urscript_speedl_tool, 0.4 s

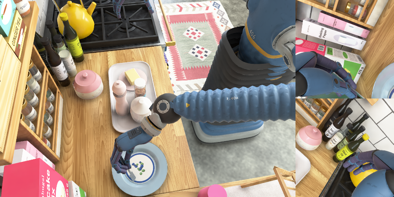R -46 573 805, 0 100 0, -99 0 -16, 116, tips 15 -27 139, 23 111 142, 6 111 142, -11 111 137. L -60 707 215, -11 88 -47, 95 23 21, 0, tips 13 -37 144, 23 -50 142, 6 -48 141, -10 -56 137. Camera 1730, 1 83 55, 100 -1 0

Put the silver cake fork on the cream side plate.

speedl(in_tool([0.000, 0.000, 0.000, 0.00, 0.00, 0.00]), a=5) # right
rq_move(0) # right
set_thumb([0.000, 0.000, 0.000]) # right
set_index([0.000, 0.000, 0.000]) # right
set_middle([0.000, 0.000, 0.000]) # right
set_ring([0.000, 0.000, 0.000]) # right
speedl(in_tool([0.014, 0.009, 0.041, 0.00, 0.00, 0.00]), a=5) # left
rq_move(254) # left
set_thumb([0.000, 0.000, 0.000]) # left
set_index([0.000, 0.000, 0.000]) # left
set_middle([0.000, 0.000, 0.000]) # left
set_ring([0.000, 0.000, 0.000]) # left
